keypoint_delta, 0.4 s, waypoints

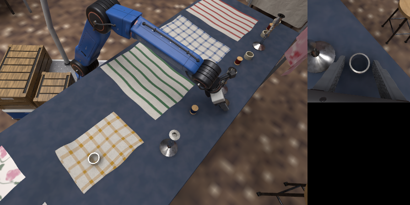R 400 767 456, 59 81 3, 6 0 -100, 63. Camera 791, 6 87 50, 100 -7 0

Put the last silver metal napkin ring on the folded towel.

R498493499502500477499500523
